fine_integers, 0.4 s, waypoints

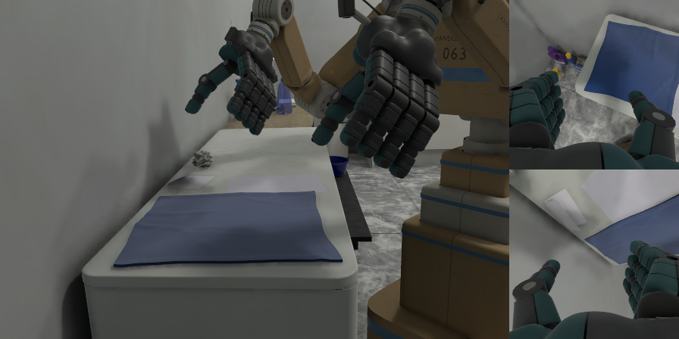R 715 -252 175, 62 3 -78, -15 98 -8, 133, tips 0 -82 181, 43 76 184, 14 76 184, -14 76 184, -43 76 184. L 771 144 167, 53 -18 -83, -37 -93 -4, 133, tips 0 82 181, 43 -76 184, 14 -76 184, -14 -76 184, -43 -76 184. Camera 1286 561 292, -61 -75 -25, -77 64 -4
71548,-25157,17465,-2279,24561,-366,13265,0,-8198,18088,4273,7647,18367,1424,7647,18367,-1424,7647,18367,-4273,7647,18367,77128,14385,16679,28799,-5746,8974,13254,0,8202,18091,4273,-7632,18398,1425,-7632,18398,-1424,-7632,18398,-4273,-7632,18398

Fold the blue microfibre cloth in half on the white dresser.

71505,-20349,14603,-4641,25516,-719,9997,0,-6467,18057,4273,5844,18373,1424,5844,18373,-1424,5844,18373,-4273,5844,18373,77135,13781,15393,29636,-1417,7654,10006,0,6523,18059,4273,-5807,18362,1424,-5807,18362,-1424,-5807,18362,-4273,-5807,18362
